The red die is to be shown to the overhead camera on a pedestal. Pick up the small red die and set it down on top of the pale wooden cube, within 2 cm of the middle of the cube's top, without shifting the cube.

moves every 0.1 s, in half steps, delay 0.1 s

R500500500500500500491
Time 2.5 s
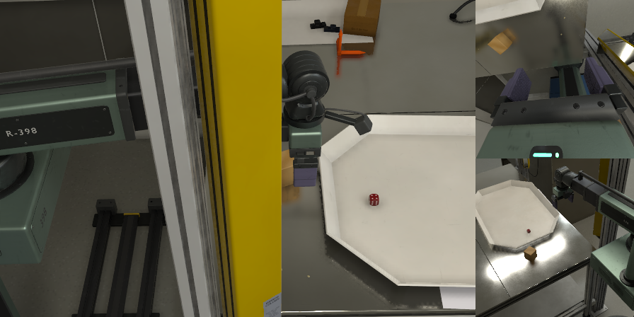C544 R520709459500600500500500400094e496660455

R508500509
R521500519500500500482
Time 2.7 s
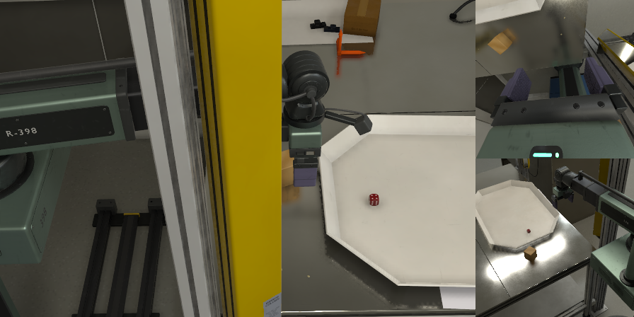C544 R521709459500600500500500400094e496660455

R544500541
R566500562500500500483
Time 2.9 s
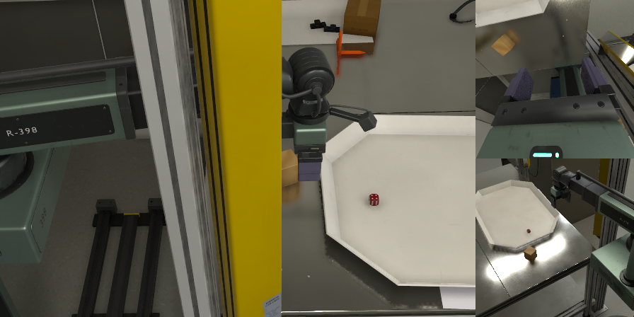C544 R523709461500600500500500400084e498660457

R578500572
R582500574500500500491
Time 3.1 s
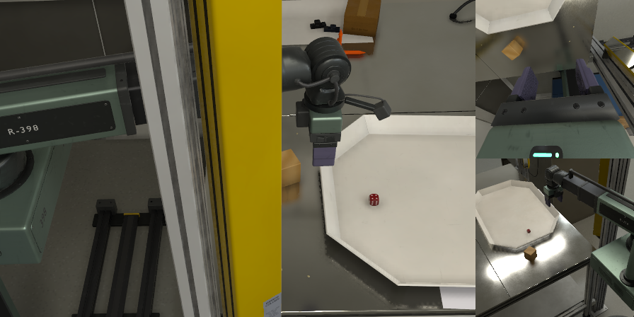C544 R532709470500600500500500400067e505660463

R581500575
R579500575
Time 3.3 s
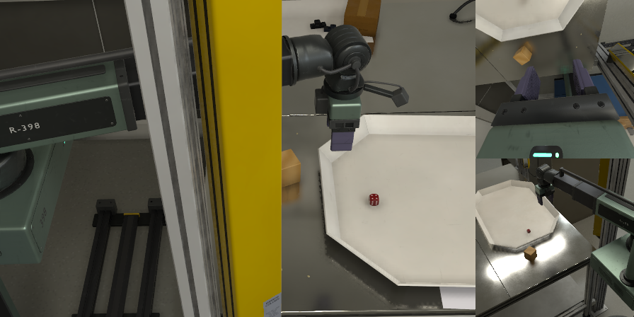C544 R539709476500600500500500400058e515660470

R579500575
R580500573
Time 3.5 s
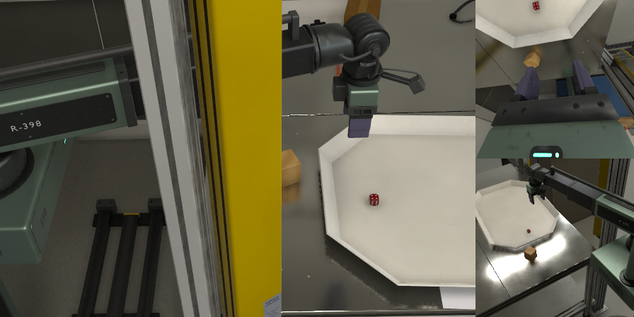C544 R550709486499600499500499400058e524660478

R568500563
R547500544
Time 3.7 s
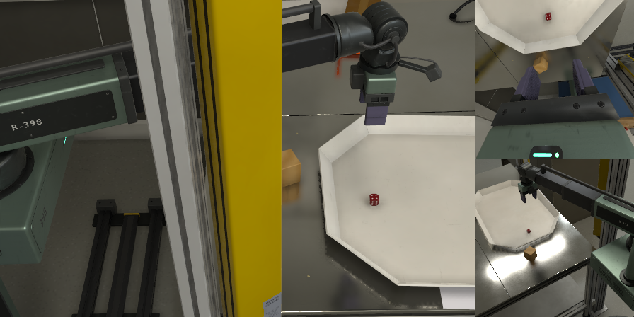C544 R557709493499600499500499400058e533660486

R525500522
R508500507
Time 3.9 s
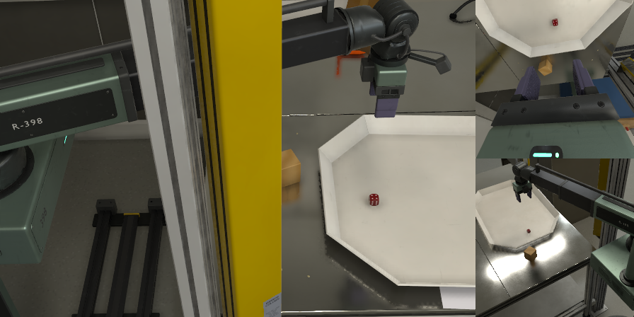C544 R563709499499600499500499400058e539660491

hold
hold
R507500490500502500500
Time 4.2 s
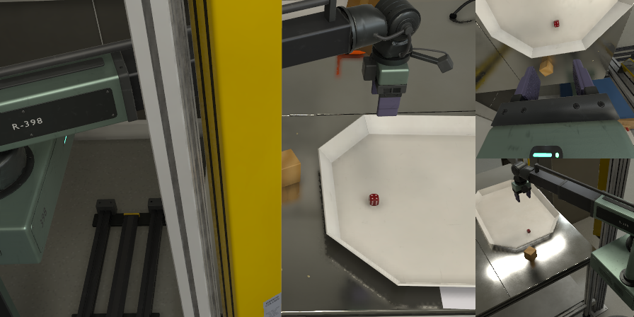C544 R563709499500600500500500400058e540660491

R512500483500504500500
R508500488
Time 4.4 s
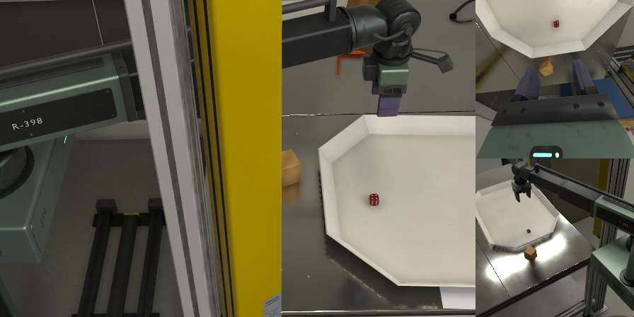C544 R563709499500600500500500400058e540660491

R503500497
hold
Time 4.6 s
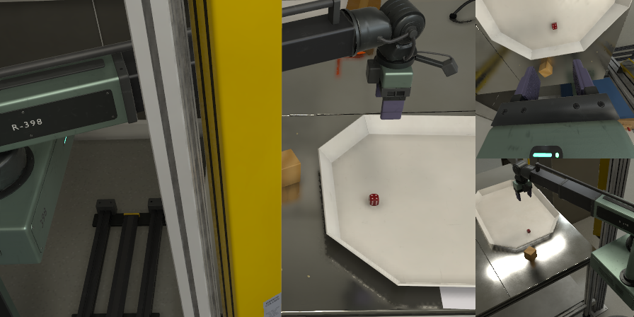C544 R565709497500600500498500400058e541660489

hold
hold
R500504500
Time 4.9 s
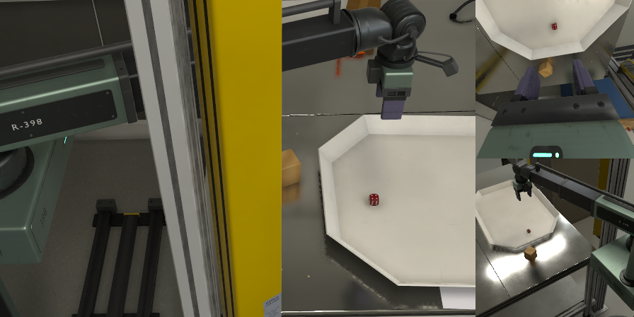C544 R565709497500600500498500400058e541660489

R500514500e498514499
R500524500e498524499
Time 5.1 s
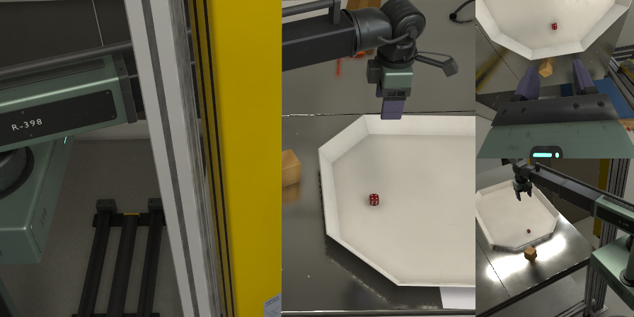C544 R565709497500600500498500400058e541660489

R500534500e498534499
R500542500e498540499
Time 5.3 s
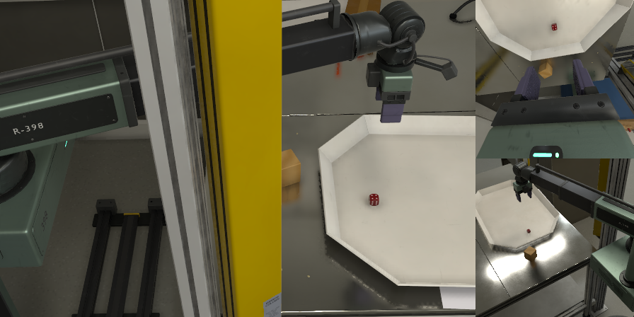C544 R565712497500600500498500400058e541663489

R500550500e498544499
R500556500e498544499
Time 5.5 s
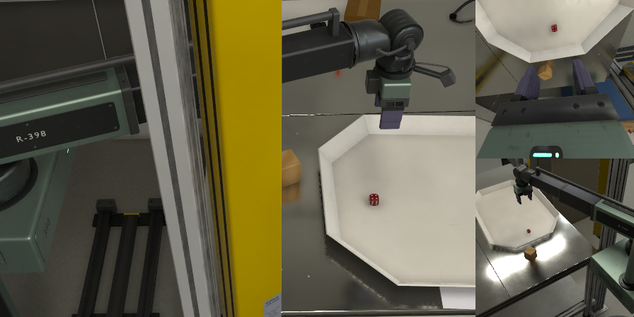C544 R565716497500600500498500400058e541668489

R500556500e498542499
R500556500e498542499
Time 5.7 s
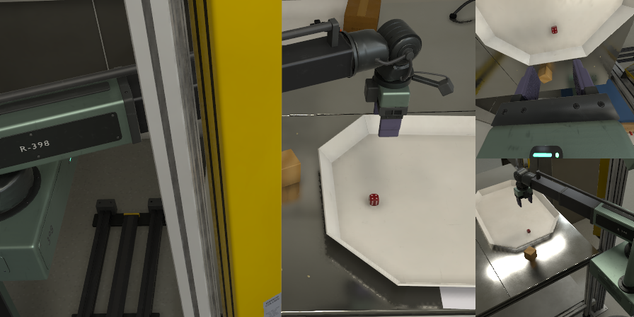C544 R565720497500600500498500400058e541673489

R500556500e498542499
R500554500e498542499
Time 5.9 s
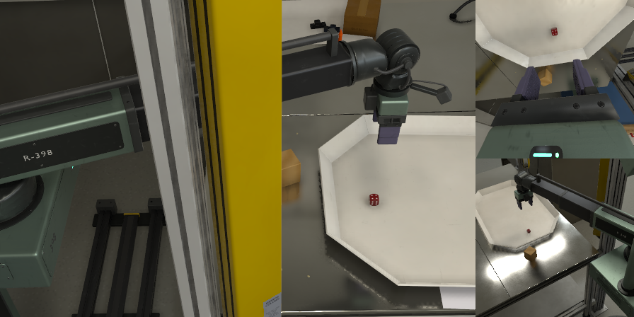C544 R565726497500600500498500400058e541678489

R500558500e498542499
R500558500e498542499
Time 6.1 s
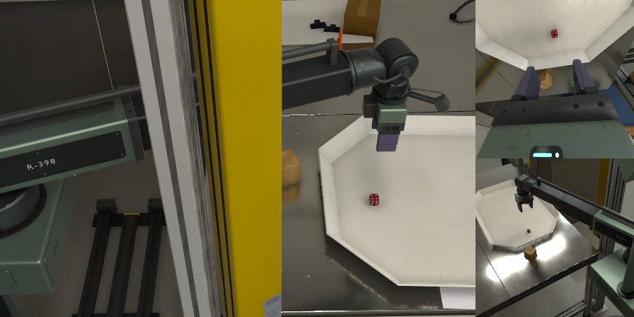C544 R565730497500600500498500400058e541683489

R500556500e498542499
R500556500e498542499
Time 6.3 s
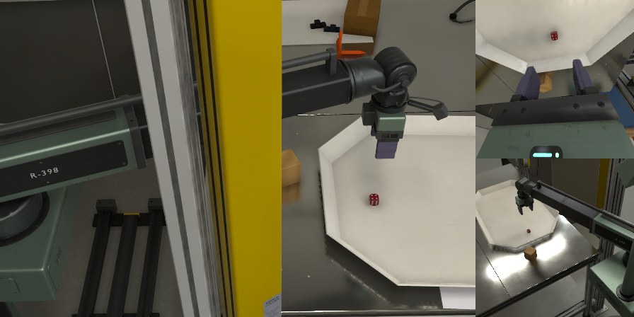C544 R565736497500600500498500400058e541688489

R500556500e498542499
R500558500e498542499
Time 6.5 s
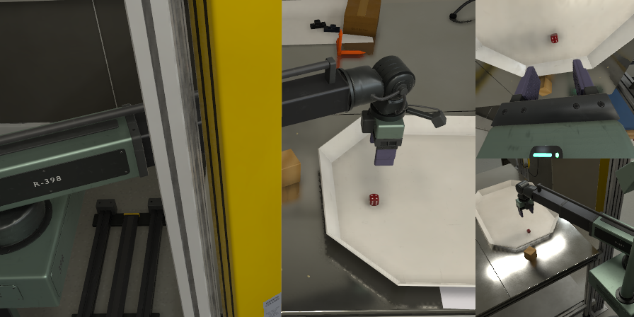C544 R565741497500600500498500400058e541693489

R500556500e498542499
R500556500e498542499
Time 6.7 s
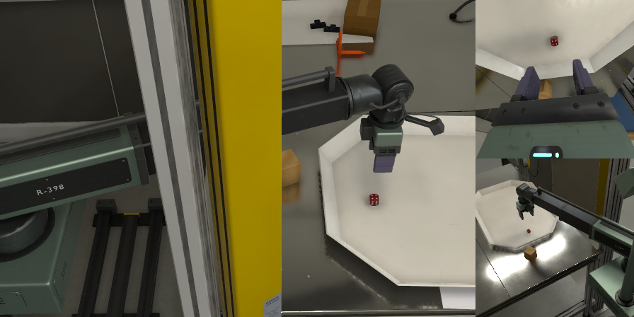C544 R565746496500600500498500400058e541698489

R500554500e498542499
R500556500e498542499
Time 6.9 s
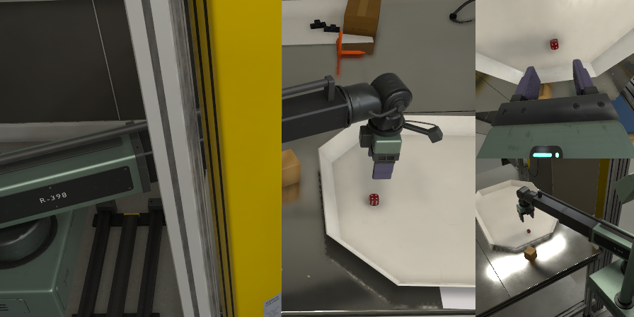C544 R565751496500600500498500400058e541703489

R500556500e498542499
R500556500e498542499
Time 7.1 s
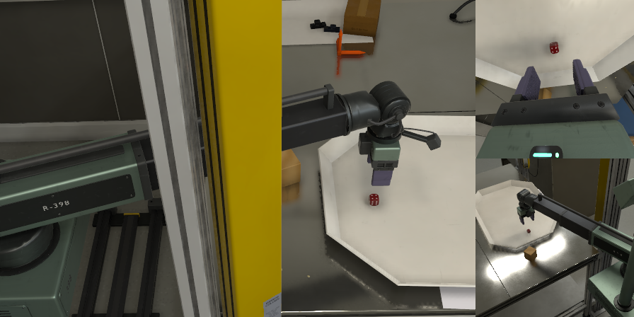C544 R565755496500600500498500400058e541708489

R500552500e498542499
R500544500e498542499
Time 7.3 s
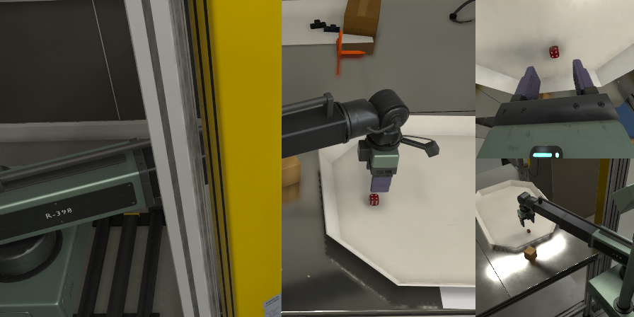C544 R565761496500600500498500400058e541713489

R500532500e498532499
R500514500e498514499
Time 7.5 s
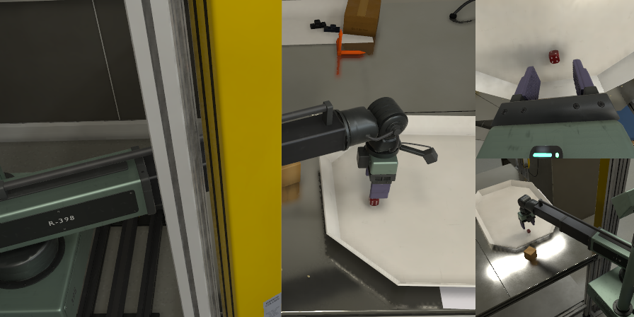C544 R565766496500600500498500400058e541718489

hold
hold
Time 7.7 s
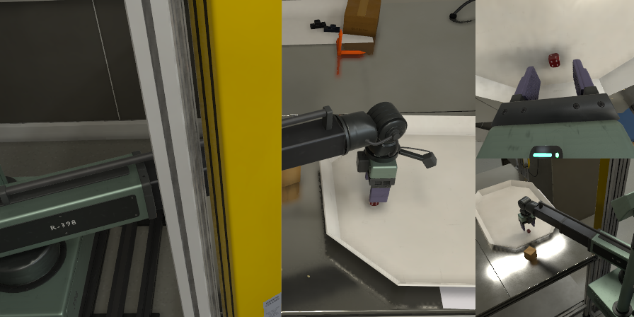C544 R565768496500600500498500400058e541720489

R500504500
R500516500e498516499
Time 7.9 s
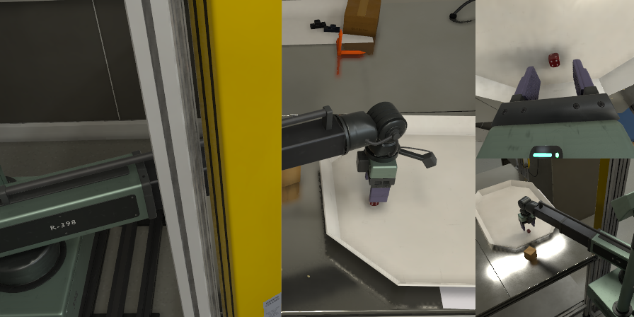C544 R565768496500600500498500400058e541719489

R500532500e498530499
R500540500e498540499
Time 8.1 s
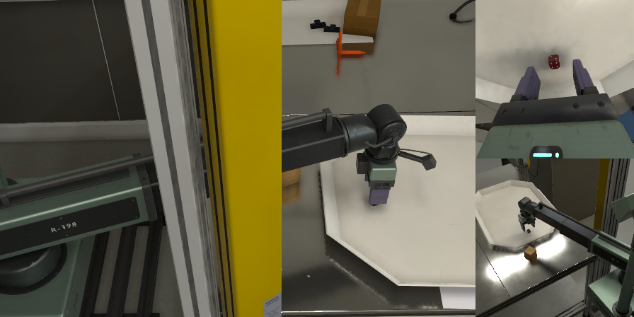C544 R565771496500600500498500400058e541721489

R500540500e498540499
R500530500e498530499
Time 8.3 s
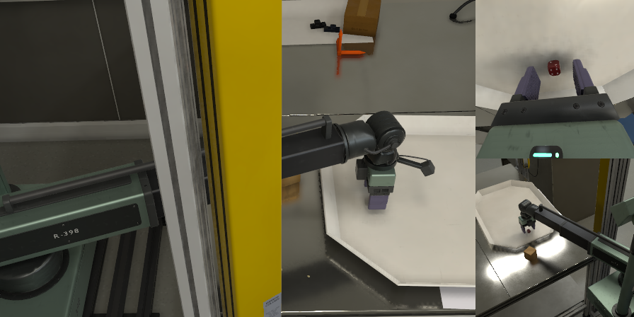C544 R565775496500600500498500400058e541725489

hold
hold
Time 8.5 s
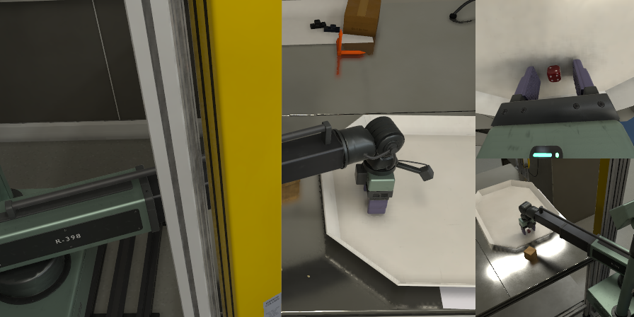C544 R565778496500600500498500400058e541729489

R500498500500500500460
R500500500500500500460
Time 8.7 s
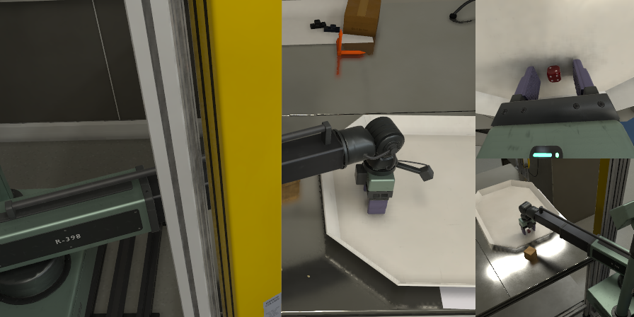C544 R565778496500600500498500400058e541729489

R500500500500500500460
hold
hold
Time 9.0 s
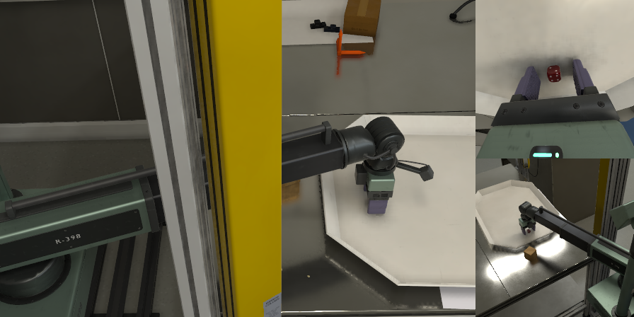C544 R565778496500600500498500400058e541729489

R500500500500500500460
R500500500500500500472
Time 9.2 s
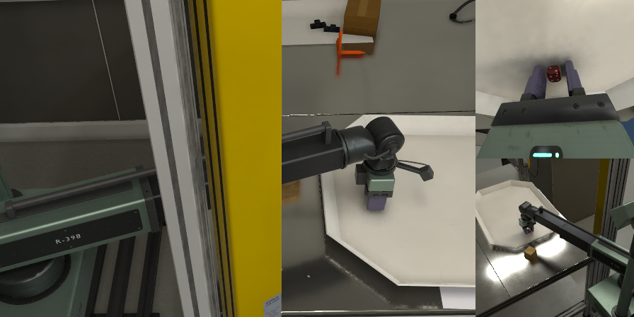C544 R565778496500600500498500400028e541729489

hold
hold
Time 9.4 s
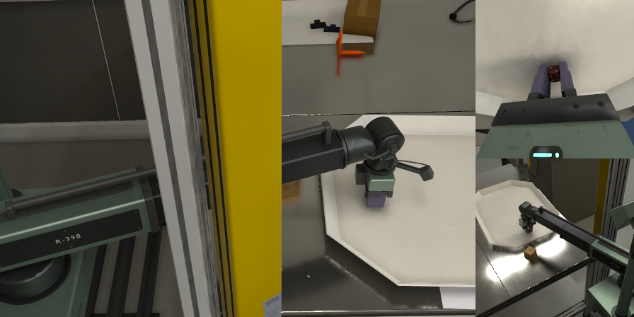C544 R565778496500600500498500400020e541729489

hold
hold
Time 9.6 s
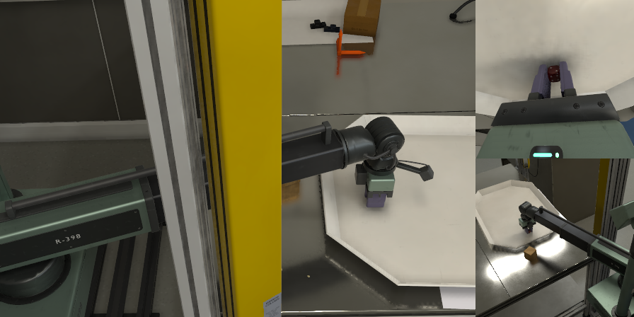C544 R565778496500600500498500400019e541729489

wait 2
R499490502e498490499
R499474502e498474499
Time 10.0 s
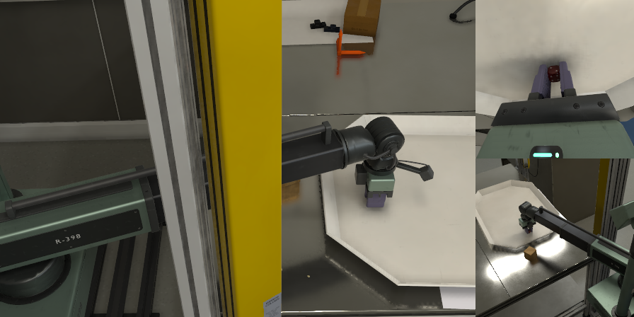C544 R565778496500600500498500400019e541729489

R500458500e499462497
R500448500e499456497
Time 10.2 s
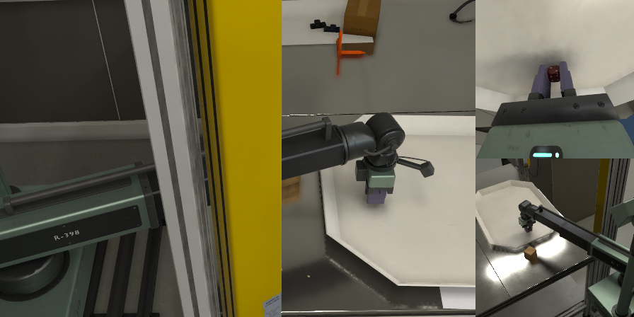C544 R565774497500600500498500400019e541726489

R500444500e499456497
R500444500e499458497
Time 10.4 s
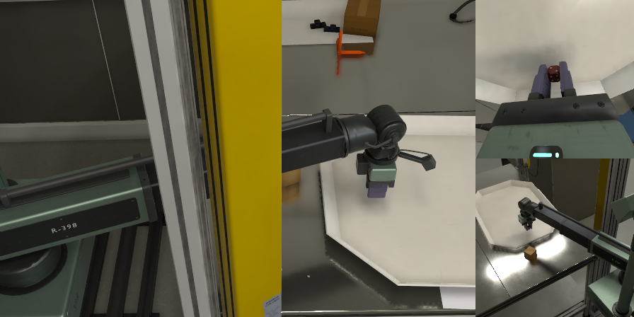C544 R565770497500600500498500400019e541721489

R500446500e499458497
R500446500e499458497
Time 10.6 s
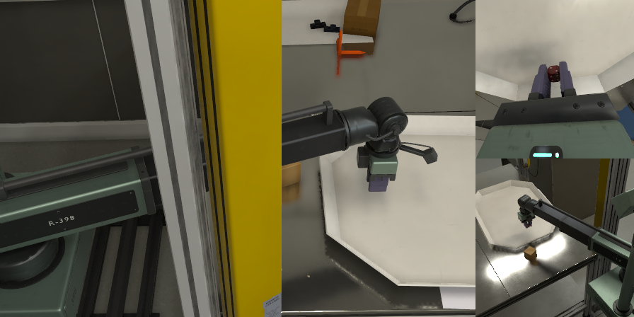C544 R565764497500600500498500400019e541716489

R500456500e499458497
R500470500e499470497
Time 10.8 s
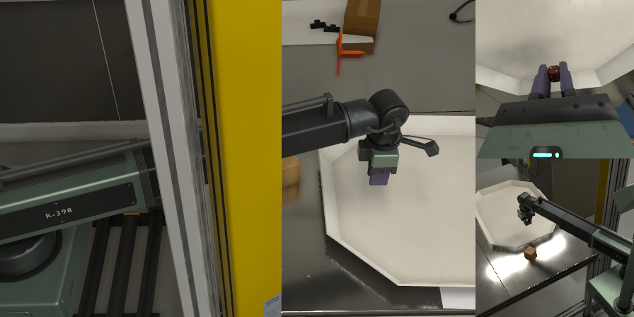C544 R565759497500600500498500400019e541711489

hold
R500502500
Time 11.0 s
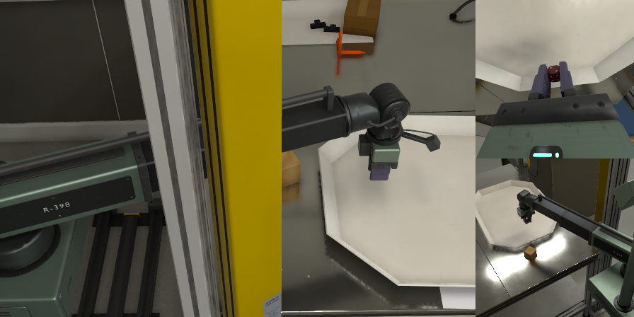C544 R565756497500600500498500400019e541708489

hold
hold
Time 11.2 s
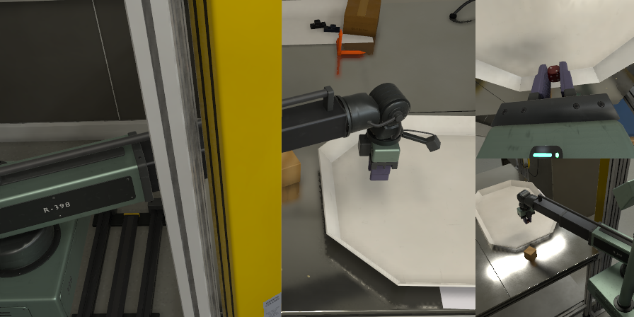C544 R565756497500600500498500400019e541708489

hold
R470500516
R436500530
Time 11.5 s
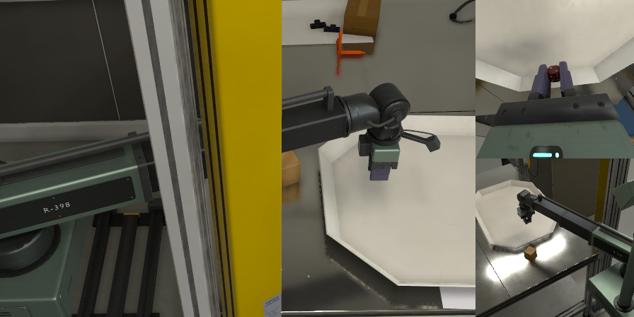C544 R565756497500600500498500400019e541708489

R415500538
R407502544
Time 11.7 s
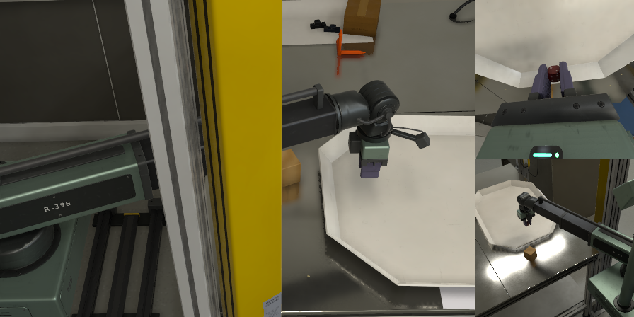C544 R558756500500600500498500400019e534708492

R402500547
R402500547
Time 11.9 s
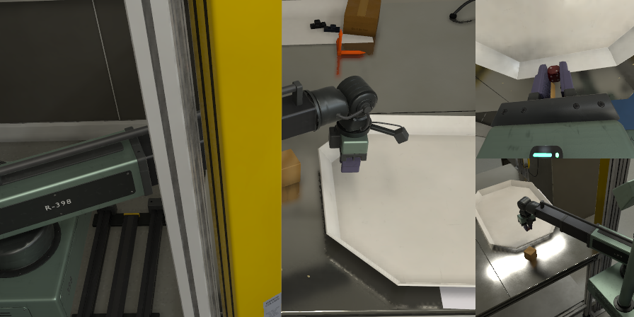C544 R548757505500600500498500400019e524708496

R402500547502500501500
R404500548
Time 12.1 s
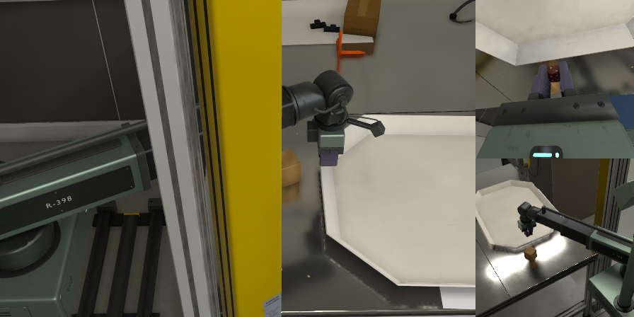C544 R539757509500600499498499400019e514708500

R414500542
R431500535
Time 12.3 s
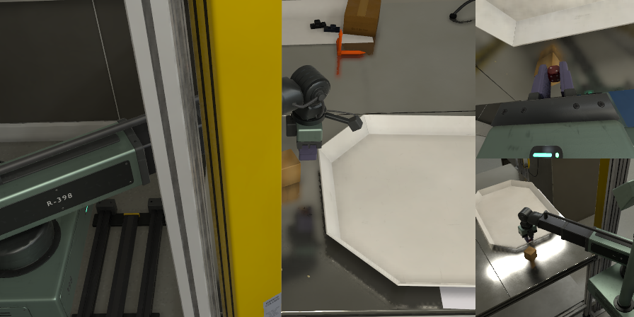C544 R525757515501600500498500400019e503708503

R461500519
R488500505
